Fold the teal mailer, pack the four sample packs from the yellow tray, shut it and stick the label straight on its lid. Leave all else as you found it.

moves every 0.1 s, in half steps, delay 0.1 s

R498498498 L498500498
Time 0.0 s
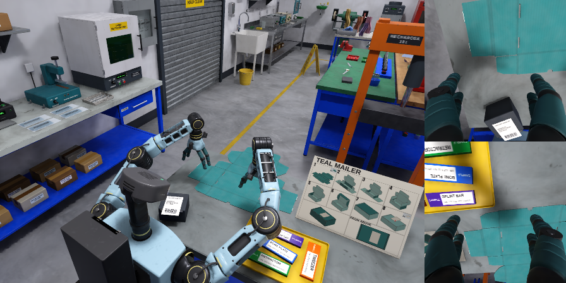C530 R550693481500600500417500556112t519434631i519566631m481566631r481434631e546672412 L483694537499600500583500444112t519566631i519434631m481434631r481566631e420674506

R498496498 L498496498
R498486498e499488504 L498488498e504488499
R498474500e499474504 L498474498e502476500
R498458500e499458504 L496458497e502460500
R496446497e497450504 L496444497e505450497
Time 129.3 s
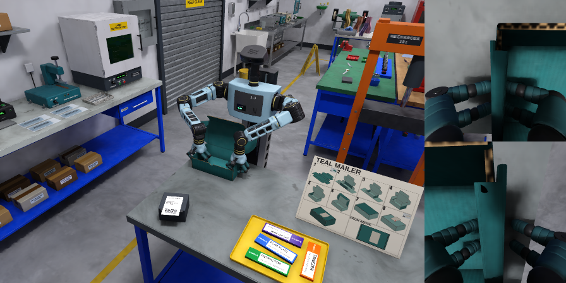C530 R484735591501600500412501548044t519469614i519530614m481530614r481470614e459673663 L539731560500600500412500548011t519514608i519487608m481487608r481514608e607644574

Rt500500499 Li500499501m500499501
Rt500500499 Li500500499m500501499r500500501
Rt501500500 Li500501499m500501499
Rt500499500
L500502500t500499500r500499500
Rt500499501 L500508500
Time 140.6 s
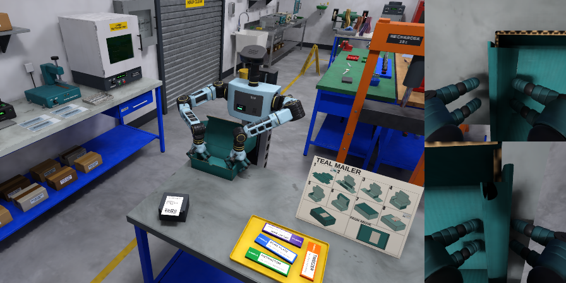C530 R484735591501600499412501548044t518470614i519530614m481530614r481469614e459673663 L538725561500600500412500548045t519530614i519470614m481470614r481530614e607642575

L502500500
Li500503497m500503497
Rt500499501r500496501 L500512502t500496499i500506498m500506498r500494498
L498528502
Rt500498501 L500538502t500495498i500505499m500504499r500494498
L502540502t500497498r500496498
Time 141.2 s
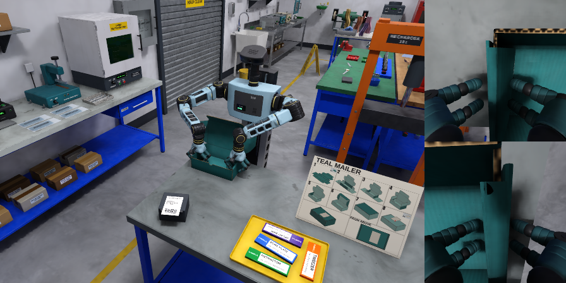C530 R484735591501600499412501548044t518470614i519530614m481530614r481470614e459673663 L537727561500600500412500548037t519527613i519475612m481475612r481527613e607643575

Rt500499501 L502536502i500503498m500502498r500496498
L502532500t500498498i500503498m500503498r500496498
L502524500t500497498i500503497m500504497r500495497
L502516500t500502499i500496500m500496500r500503500
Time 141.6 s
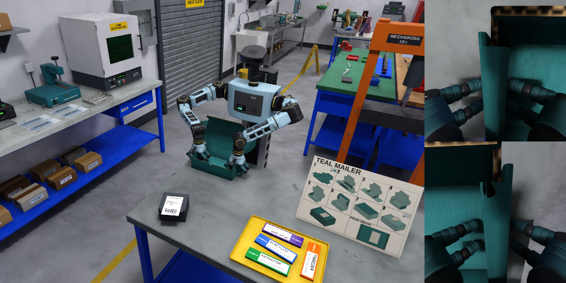C530 R484735591501600499412501548044t519469614i519530614m481530614r481469614e459673663 L538733561500600500412500548029t519524611i519478610m481478610r481522610e605646574

L502514500r500505500
Lm500495501r500506500
Lr500504500
hold
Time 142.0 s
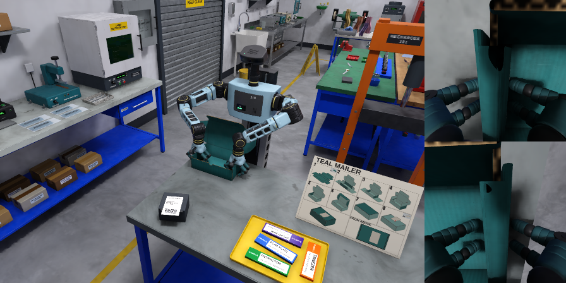C530 R484735591501600499412501548045t519469615i519530614m481530614r481469614e459673663 L538734561500600500412500548036t519526610i519474611m481474611r481526610e605646574

hold
hold
hold
Lt500496499i500503499m500503499r500497499
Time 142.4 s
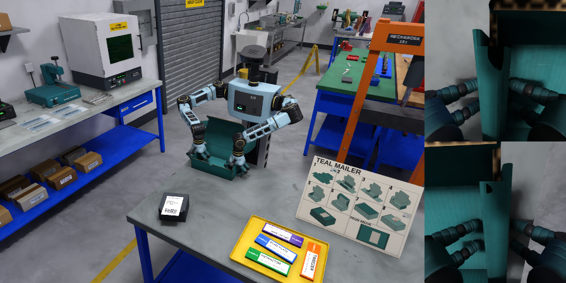C530 R484735591501600499412501548044t519469615i519530614m481530614r481469614e459673663 L537734561500600500412500548036t519526610i519474611m481474611r481526610e605646574

hold
L502512498r500496499
Lt500502500i500502499m500503499r500497499
Lt500498498i500503498m500503498r500497498
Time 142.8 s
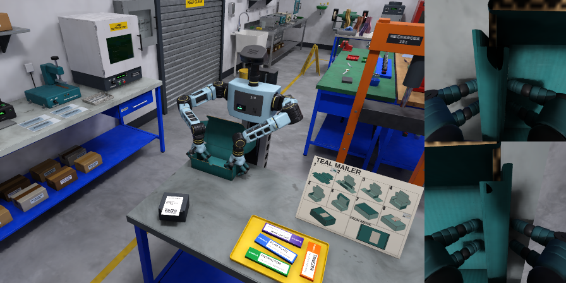C530 R484735591501600499412501548045t519469615i519530614m481530614r481469614e459673663 L537734561500600500412500548031t519523610i519477610m481477610r481523610e605646574

Rt500499500 L502512500t500491495i500512493m500512493r500488493
Rt501500500 Lt500486491i500518487m500518487r500482487
Rt501500500 Li500516489m500516489
Rt500499500r500497501 Lt500492496i500508497m500508497r500489495
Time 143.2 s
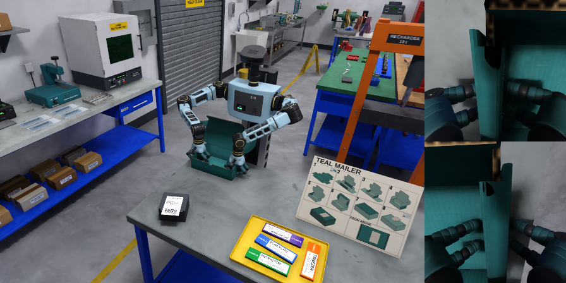C530 R484735591501600499412501548044t519470614i519530614m481530614r481469614e459673663 L537734561500600500412500548011t519515606i519488603m481488603r481515605e605646574

Rt500499501 Lt500496498i500502501m500502501r500495498
Lt500499500i500499503m500499503r500498501
Lt500501501i500498502m500498502r500501501
Lt500501501
L502512498i500500499m500500499
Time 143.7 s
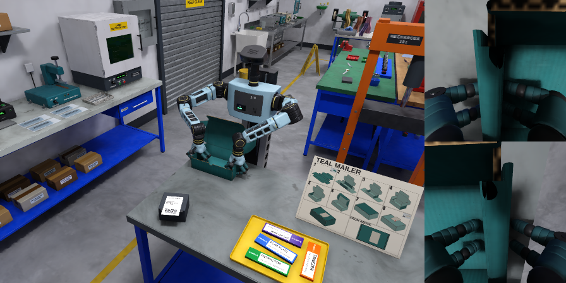C530 R484735591501600500412501548044t519470614i519530614m481530614r481469614e459673663 L537734561500600500412500548013t519515606i519486606m481486605r481515606e605646574

Lt500500499r500500499
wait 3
L502508498t500500501i500500502m500500502r500499501
L504506499t500495498i500507497m500507497r500492496
L502502498t500491494i500514491m500513491r500486490
L502500498t500491494i500514490m500514490r500486490
Lt500496497i500509494m500509494r500491494
Lt500500499i500504498m500504498r500497499
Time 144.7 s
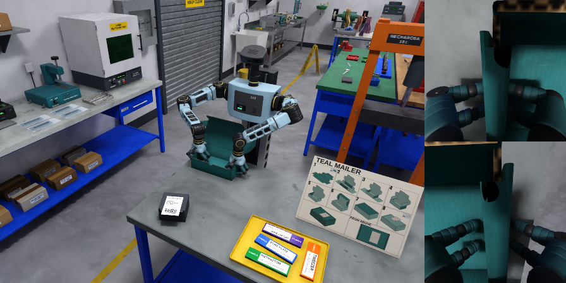C530 R484735591501600500412501548044t519470614i519530614m481530614r481470614e459673663 L538734561501600500412501548004t519510605i519490605m481490605r481510605e605646574

Lt500502501i500501499m500501499r500499500
Lt500502501i500499500m500499500r500501501
Lt500503502i500498501m500498501r500502501
Li500497501m500497501r500503502
Lt500503501m500497501
